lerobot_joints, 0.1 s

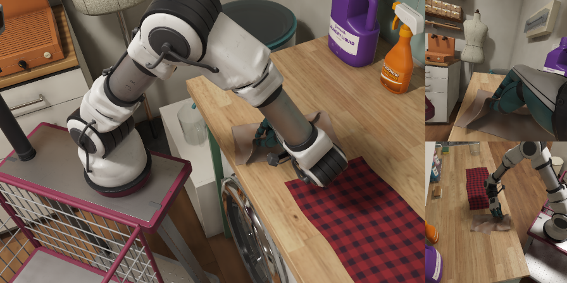R joints 98 37 14 114 39 87 -125, 423 -433 951, 18 61 -77, 83 32 45, 0, tips 15 37 125, 16 53 126, 7 44 72, -10 41 64. Camera -238 -686 1668, 61 35 -71, 40 -91 -11
{"j1.pos": 97.8, "j2.pos": 36.7, "j3.pos": 13.9, "j4.pos": 113.9, "j5.pos": 39.0, "j6.pos": 86.5, "j7.pos": -124.6, "grip.pos": 0, "thumb_x.pos": 14.5, "thumb_y.pos": 37.0, "thumb_z.pos": 124.5, "index_x.pos": 16.4, "index_y.pos": 52.6, "index_z.pos": 125.9, "middle_x.pos": 6.6, "middle_y.pos": 43.9, "middle_z.pos": 72.2, "ring_x.pos": -9.9, "ring_y.pos": 40.8, "ring_z.pos": 64.4}

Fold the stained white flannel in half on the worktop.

{"j1.pos": 98.3, "j2.pos": 36.4, "j3.pos": 14.0, "j4.pos": 113.6, "j5.pos": 38.0, "j6.pos": 87.1, "j7.pos": -125.9, "grip.pos": 0, "thumb_x.pos": 14.5, "thumb_y.pos": 39.9, "thumb_z.pos": 123.7, "index_x.pos": 16.4, "index_y.pos": 49.7, "index_z.pos": 125.0, "middle_x.pos": 6.6, "middle_y.pos": 43.9, "middle_z.pos": 72.3, "ring_x.pos": -9.9, "ring_y.pos": 40.8, "ring_z.pos": 63.7}
